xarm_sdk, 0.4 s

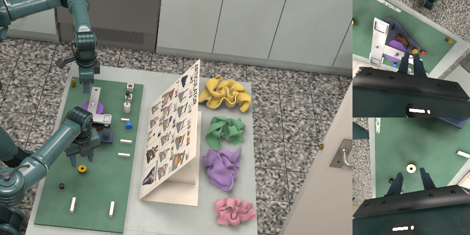R 446 -147 67, 0 1 -100, 86 50 0, 46. L 422 93 160, -1 0 -100, -20 98 0, 14. Base. Camera 672 -1226 1543, 4 66 -75, 99 6 10
right.set_servo_cartesian([446.2, -146.7, 67.4, 180.0, -0.4, 120.2])
right.set_gripper_position(352)
left.set_servo_cartesian([422.4, 93.3, 160.3, 179.8, -0.4, -168.2])
left.set_gripper_position(108)
base.move(0.0, 0.0, 0.0)

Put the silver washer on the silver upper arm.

right.set_servo_cartesian([446.3, -146.7, 67.3, 180.0, -0.4, 120.2])
left.set_servo_cartesian([447.4, 57.5, 152.2, 180.0, 0.0, -164.8])
left.set_gripper_position(0)
base.move(-0.1, -0.2, 0.0)
